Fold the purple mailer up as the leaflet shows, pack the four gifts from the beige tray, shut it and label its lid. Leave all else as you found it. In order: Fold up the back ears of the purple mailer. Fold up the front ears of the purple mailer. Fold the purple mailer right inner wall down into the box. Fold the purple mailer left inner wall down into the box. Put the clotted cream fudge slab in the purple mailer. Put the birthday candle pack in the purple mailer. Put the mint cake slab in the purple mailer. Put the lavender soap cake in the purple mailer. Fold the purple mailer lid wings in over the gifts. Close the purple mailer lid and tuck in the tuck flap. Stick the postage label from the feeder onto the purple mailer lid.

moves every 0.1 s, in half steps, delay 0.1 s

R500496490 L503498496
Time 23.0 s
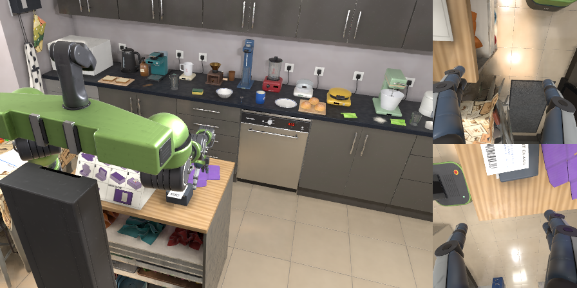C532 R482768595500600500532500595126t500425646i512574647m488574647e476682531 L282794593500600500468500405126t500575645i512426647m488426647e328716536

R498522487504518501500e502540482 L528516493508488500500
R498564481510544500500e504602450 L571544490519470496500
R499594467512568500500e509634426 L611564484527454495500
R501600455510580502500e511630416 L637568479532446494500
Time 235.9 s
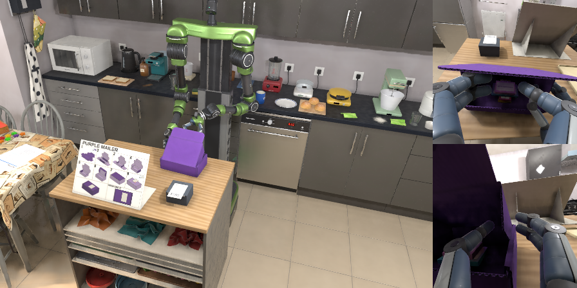C532 R430792710480476405402501520036t500473646i512526647m488526647e438763840 L463772710469542415406500534040t500529630i512472631m488472631e562761806

Rt500505500i500495500m500494500
Rt500505500i500495500
Rt500505500i500495500m500494500
Rt500505500i500495500m500494500
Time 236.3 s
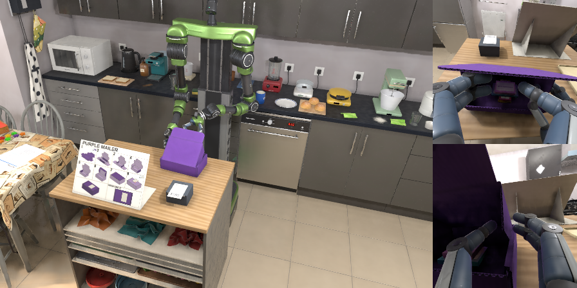C532 R430792710480476405402501520026t500478646i512522647m488521647e438763840 L463772710469542415406500534040t500529630i512472631m488472631e562761806

Rt500505500i500495500m500494500
Rt500505500i500495500m500494500
Rt500505500i500495500m500494500
Rt500505500i500495500m500494500
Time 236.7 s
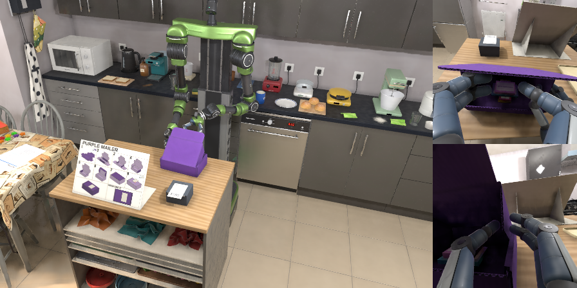C532 R430792710480476405402501520014t500484646i512516647m488514647e438763840 L463772710469542415406500534040t500529630i512472631m488472631e562761806

Rt500505500i500495500m500494500
Rt500505500i500495500m500499499
Rt500505500i500495500
Rt500505500i500495500m500500499
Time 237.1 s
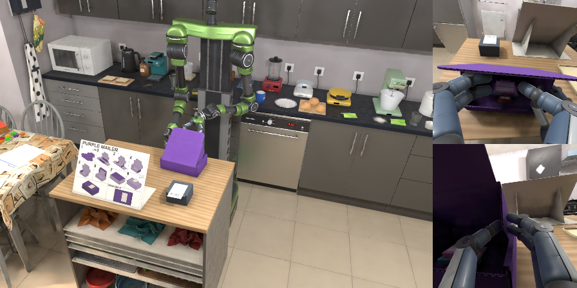C532 R430792710480476405402501520004t500490646i512510647m488510647e438763840 L463772710469542415406500534040t500529630i512472631m488472631e562761806

Rt500505500i500495500
Rt500505497i500496498m500495498
Rt500514492i500488494m500487495
Rt500522485i500481489m500480490
Rt500524485i500479489m500480490
Rm500480490
R502500502 Li500499500
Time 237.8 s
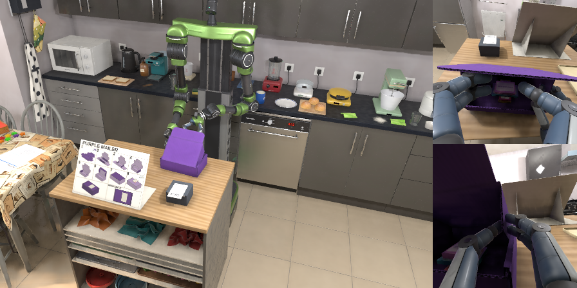C532 R430792710480476405402501521000t500494644i512507646m488509646e438763840 L463772710469542415406500534040t500529630i512472631m488472631e562761806

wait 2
L510502531
L519504555504500499500
L512490553522500490500
L498472532542500484500
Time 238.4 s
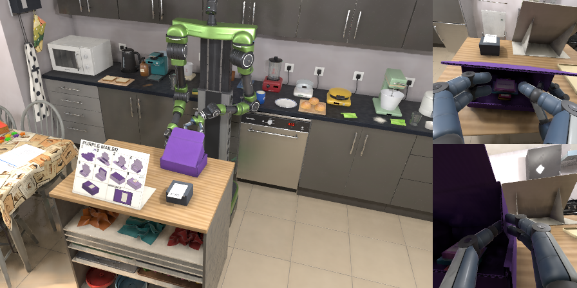C532 R430792710480476405402501521000t500494644i512507646m488509646e438763840 L464772714469542415406500534040t500529630i512472631m488472631e565760807

L485456511558498477500
L481452504566496475500
L476454497569496473500
L475458491569498471500
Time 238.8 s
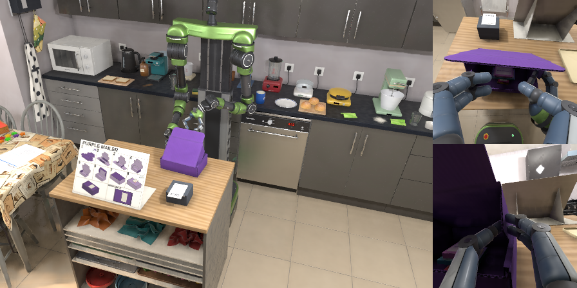C532 R430792710480476405402501521000t500494644i512507646m488509646e438763840 L463767718475567430406500534040t500529630i512472631m488472631e555764800

L472464478567500471500
L468470465567502471500
L463480452568502475500
L460490445566500479500
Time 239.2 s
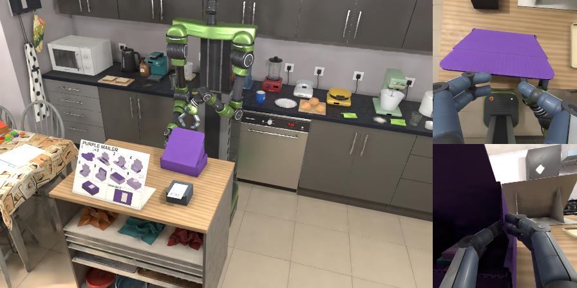C532 R430792710480476405402501521000t500494644i512507646m488509646e438763840 L458762716488592462406502534040t500529630i512472631m488472631e530765778

L465502452557500483500
L473514464541500488500
L486514481524500495500
L493508494511500498500
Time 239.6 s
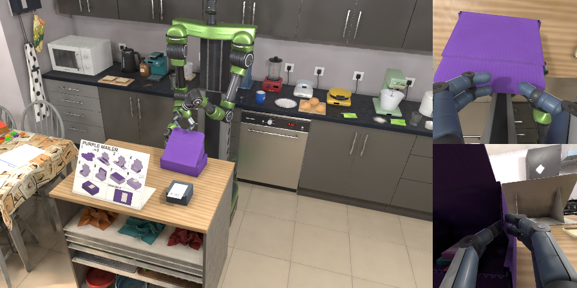C532 R430792710480476405402501521000t500494644i512507646m488509646e438763841 L452763708498600495406500534040t500529630i512472631m488472631e515757758

hold
hold
hold
L505512513493500503500
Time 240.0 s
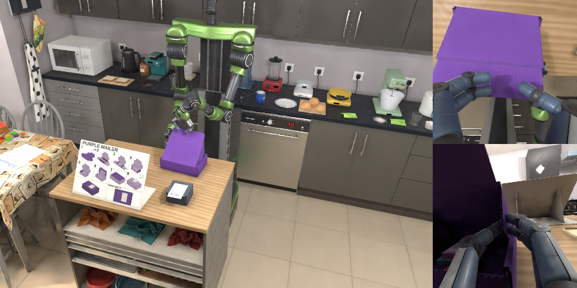C532 R430792710480476405402501521000t500494644i512507646m488509646e438763840 L451764707500600499406500534040t500529630i512472631m488472631e514756756

L511522527487500503500
L512530533476500507500
L512528533467500512500
L511526527462500515500
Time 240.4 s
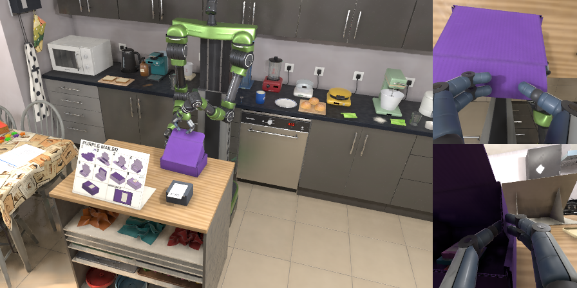C532 R430793710480476405402501521000t500494644i512507646m488509646e438763841 L452767710497600491406500534040t500529630i512472631m488473631e517759762

L510526522460500514500m500499500
L507528518460500514500
L507530516460500514500
L506526511467500514500
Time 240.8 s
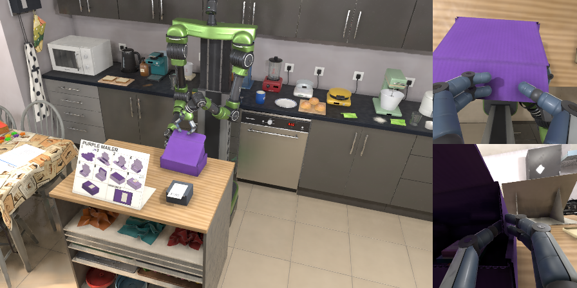C532 R430793710480476405402501521000t500494644i512507646m488509646e438763840 L453771713489594469406500534040t500529630i512472631m488472629e527764774

L504520509475500511500m500499502
L503512507484500507500
Lm500498503
hold
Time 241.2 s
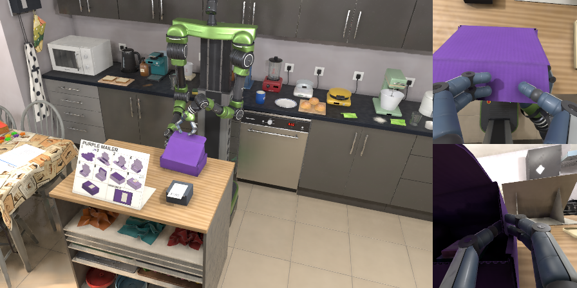C532 R430793710480476405402501521000t500494644i512507645m488509646e438763840 L453774714484589456406500534040t500529630i512472631m488473629e535766783

hold
Lm500498503
Rt500522487m500479489 Lm500497503
L497508504t500491500i500509500m500507502
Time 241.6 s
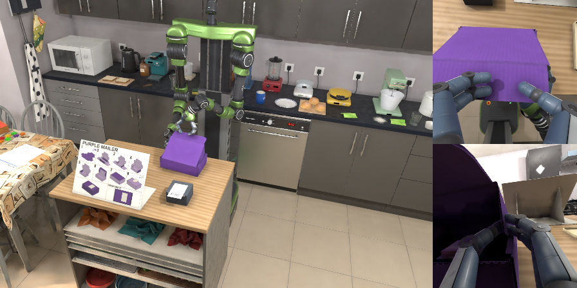C532 R430793710480476405402501520000t500494644i512507645m488509646e438763840 L453774714484588456406500534040t500529630i512472631m488473630e535766784

L490512510498500502500t500488500i500512500m500511501
L481518514493500503500t500488500i500512500m500512501
L476522518491500504500t500495500m500512500
L478526516486500507500t500495500i500506500m500505501
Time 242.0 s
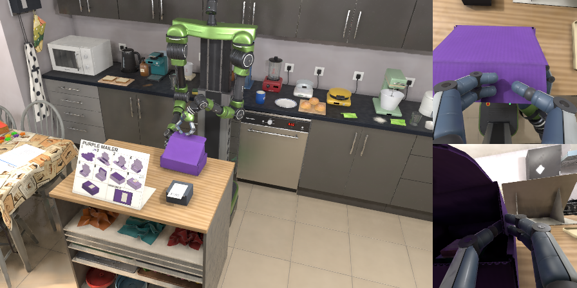C532 R430793710480476405402501521000t500494644i512507645m488509646e438763840 L451775716484587454406501534019t500518630i512483631m488481630e536766784

L481530512480500508500t500496500m500504501
L484534507476500509500t500498499i500501499m500500501
L490536500473500511500t500496498i500503498m500503500
L493534496476500509500t500494496i500506497m500505499
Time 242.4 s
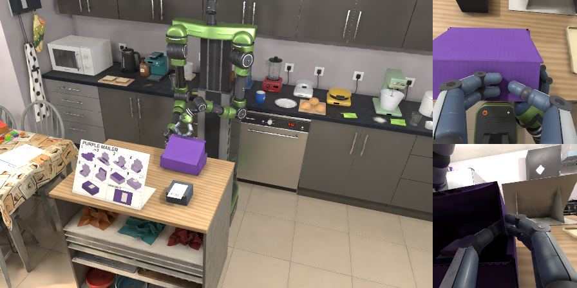C532 R430793710480475405402501520000t500494644i512507645m488509646e438763840 L448779717480581444406501534010t500513629i512487631m488486629e540766788

L497528495482500509500t500493496i500507497m500506498
L499520496487500505500
Lt500505504i500497502m500498503
hold
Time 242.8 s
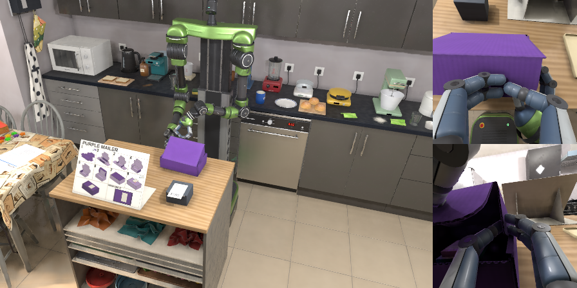C532 R430792710480476405402501521000t500494644i512507645m488509646e438763840 L447783716477574436406500534000t500507625i512493628m488492627e545766791

L502498502500500500500m500495505
R502498502 Lt500505503m500496504
Lt500505503m500496503
hold
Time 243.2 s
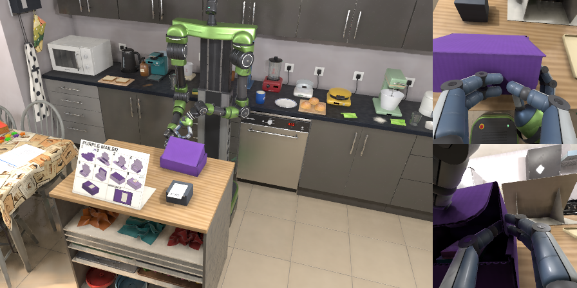C532 R430792710480476405402501521000t500494644i512507645m488509646e438763840 L447783716477573436406500534006t500512629i512488630m488489631e546766792

Lt500504502
L500502498t500503502
L498506498
L497510495
R502498502
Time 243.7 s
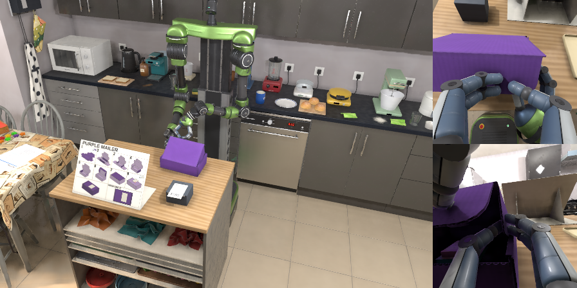C532 R430793710480476405402501521000t500494644i512507645m488509646e438763840 L447783716477573436406500534009t500514629i512488630m488487632e546766792

Ri500481490m500478488
Lt500502502m500499500
hold
hold
L497512493487498505500m500501499
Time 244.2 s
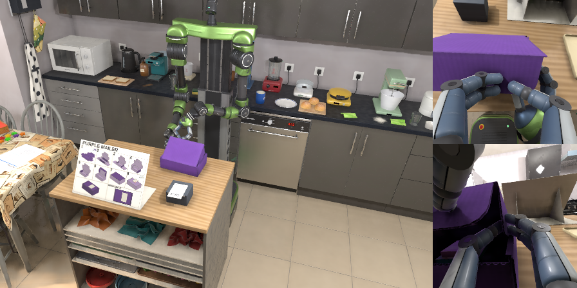C532 R429793710480476405402501521000t500494644i512507645m488509646e438763840 L447784716477573436406500534009t500513629i512488630m488486632e546766792

L495522487476498509500m500502499
L494528480465500513500
L493530476463500513500
L494526478467500512500
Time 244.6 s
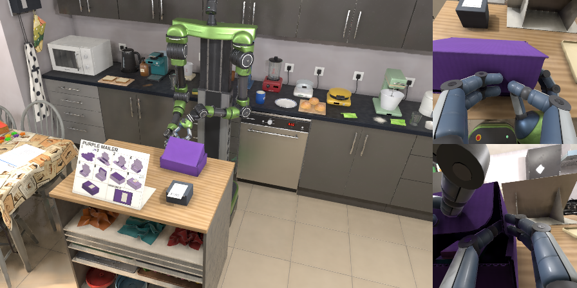C532 R429793710480476405402501521000t500494644i512507645m488509646e438763840 L446786714474565428406500534008t500513629i512488630m488487631e549765793

L495520483476500507500
L497512487485500505500
Li500499501
hold
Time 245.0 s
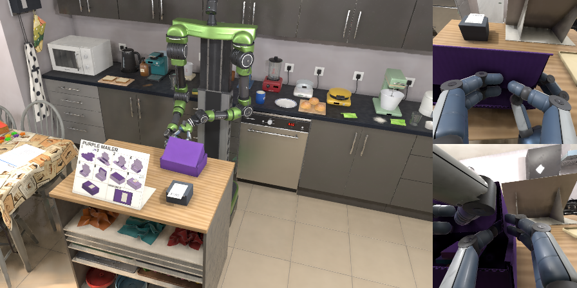C532 R429793710480476405402500521000t500494644i512507646m488508645e438763840 L445788711471551419406500534008t500513629i512489630m488488631e551765795

hold
hold
L518494504513500495500t500512502i500489502m500492500
L535484509522500492500t500522501i500482501m500484499
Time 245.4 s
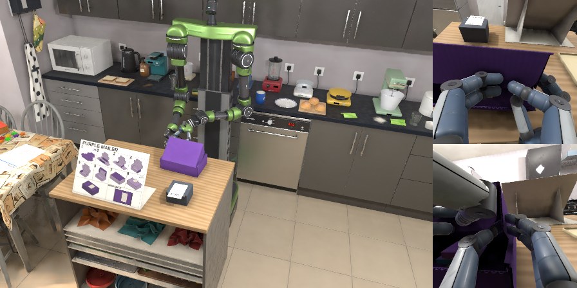C532 R429793710480476405402500521000t500494644i512507646m488508645e438763840 L445788710470550419406500534008t500513629i512489630m488488631e552765795

L549476508526500491500t500524500i500479500
L558476504524500491500t500519499i500485499m500490500
L562478496518498491500i500496499m500496500
L563482492513498495500t500504499i500502500
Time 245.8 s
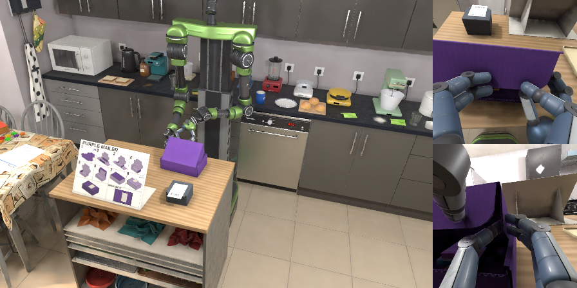C532 R429792710480476405402501521000t500493644i512507646m488508645e438763840 L452786712472561426406500535048t500536630i512469631m488473630e553764797

L553488492509498496500t500501499i500504500
L540492494507500497500t500499499
L523494497t500498500
Lt500495500i500501500m500502500
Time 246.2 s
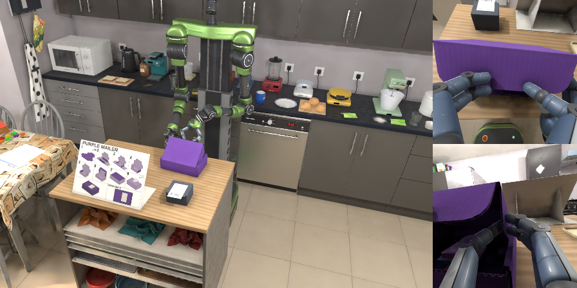C532 R430792710480476405402501521000t500493644i512507646m488508645e438763840 L461783711474567430406500534048t500537629i512471630m488472630e554764801

Lt500490498i500504499m500504499
Lt500488496i500506498m500506498
Lt500490497
Lt500501502i500498501m500496502
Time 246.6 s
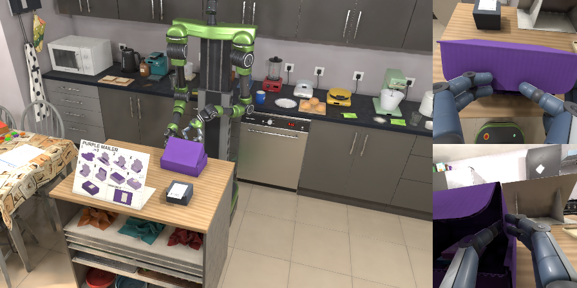C532 R430793710480476405402501521000t500493644i512507646m488508645e438763840 L462783710475567430406500534036t500528627i512474630m488476629e554764801

Lm500493503
Lm500492503
Lm500494502
L502500500m500495502
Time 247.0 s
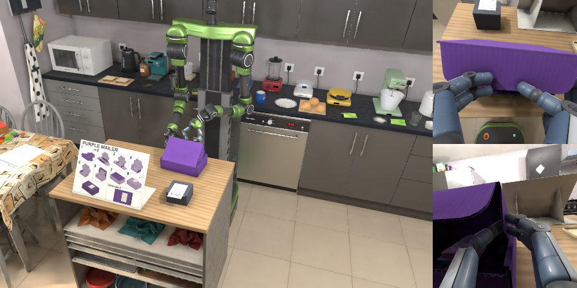C532 R430793710480476405402501521000t500493644i512507646m488508645e438763840 L462783710475567430406500534038t500528629i512473630m488473630e554764801

Rt500513494i500489495m500488495 Li500499500
Rt500501500i500499500m500499500
Rt500499500i500501500m500501500
Rt500498500i500503500m500503500
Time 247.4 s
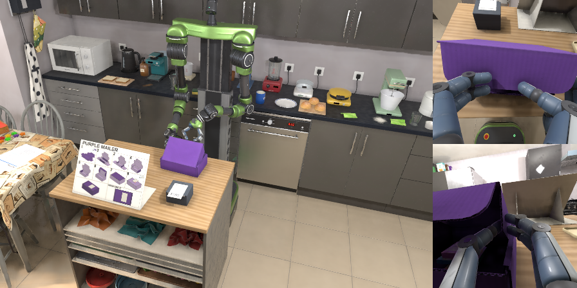C532 R430792710480476405402501521000t500492645i512507646m488508646e438763840 L462783710475567430406500534041t500529629i512472630m488470631e554764801

Rt500497499i500503499m500503499 Lm500499500
Rt500492500i500508500m500507500
Rt500483500i500516501m500516501 Lm500500501
Rt500477501i500523501m500523502 Lm500501500
Rt500473500i500527500m500528501
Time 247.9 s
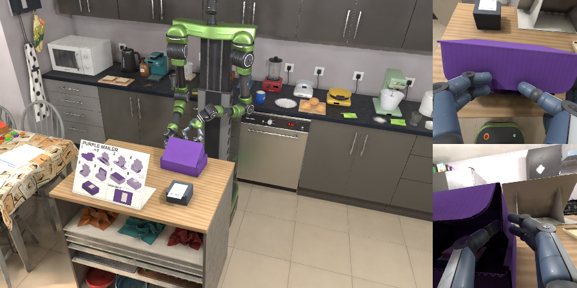C532 R430792710480476405402501520015t500483645i512516646m488516646e438763840 L463783710475567430406500534041t500529629i512472630m488470631e554764801

Rt500475500i500525500m500525500
Rm500516500 Lm500501500
hold
Rm500503500 Lm500502500
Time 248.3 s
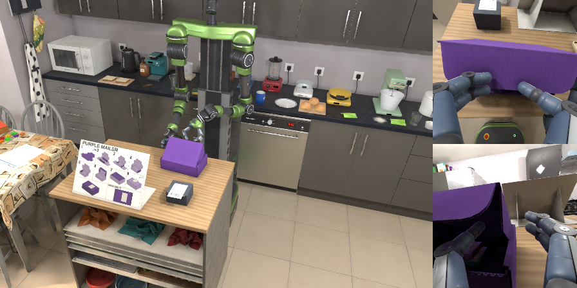C532 R430792710480476405402501520074t500454646i512544647m488545647e438763840 L463783710475567430406500534041t500529629i512472630m488470631e554764801

hold
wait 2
R503502513 Lm500501500
R509508537
R507510565
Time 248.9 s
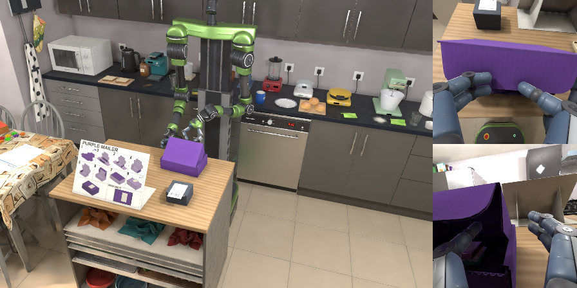C532 R430792711480476405402501520079t500451645i512547647m488548647e438763840 L463783710475567430406500534040t500529629i512472630m488472631e554764801

R500504590 Lm500501500
R495488593509498498500
R503472576532492494500
R506450550553490488500
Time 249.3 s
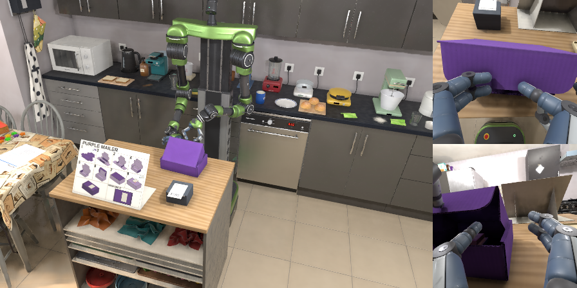C532 R430793723480477405402501520079t500451645i512547647m488548647e442760850 L463783710475567430406500534040t500529629i512472630m488472631e554764801

R499428526565492483500
R487414505566496477500
R479412482565498472500
R477418463566498468500
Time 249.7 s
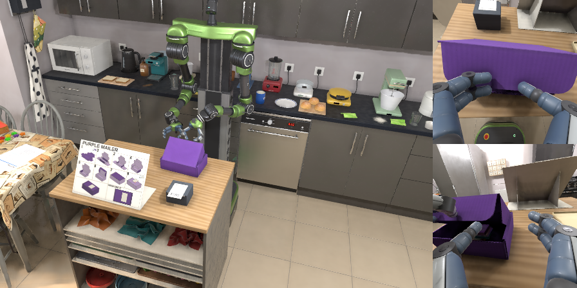C532 R431786729485506401401502515079t500451645i512547647m488548647e452753863 L463783710475567430406500534039t500529629i512472630m488473631e554764801

R482436447566496465500 Lm500499500
R488454438569494463500
R496472432569492463500
R500484431568490465500
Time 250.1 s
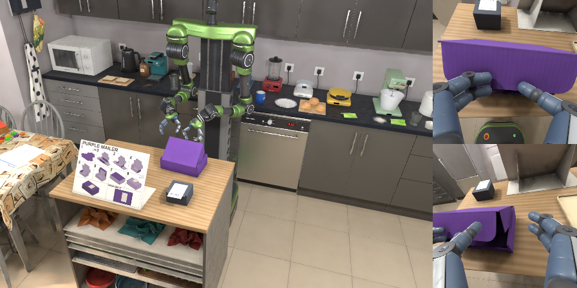C532 R428773721494548413403517515079t500451645i512547647m488548647e448759851 L463783710475567430406500534039t500529629i512472630m488473630e554764801

R501492433567490463500
R503504435565490460500 Lm500499500
R505518436562490455500
R507534434559488451500 Lt500501501
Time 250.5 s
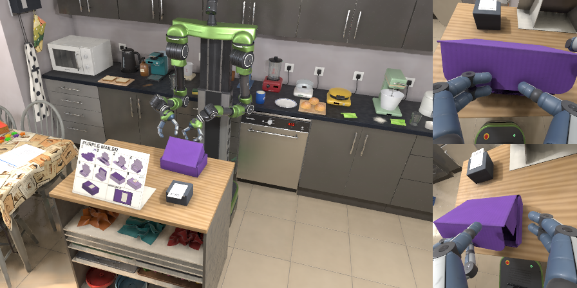C532 R429772710513577437407531519079t500451645i512547647m488548647e436766823 L463783710475567430406500534039t500529629i512472630m488472630e554764801

R506550430555486448500 Lm500499501
R506556432553484452500
R503548445542486464500
R502532462531490476500
